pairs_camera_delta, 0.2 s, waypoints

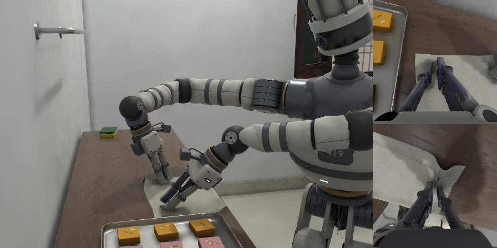R -69 158 1163, 38 88 28, -52 -5 86, 9. L -38 197 980, -68 69 24, -17 -47 87, 10. Camera 1238, -1 -97 -23

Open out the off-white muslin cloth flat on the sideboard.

R: position x=+2 y=+3 z=-11 rotation rx=-1.2 ry=-2.2 rz=-1.0 grip=-5 | L: position x=+0 y=-2 z=+11 rotation rx=+1.6 ry=-1.9 rz=-0.6 grip=-5
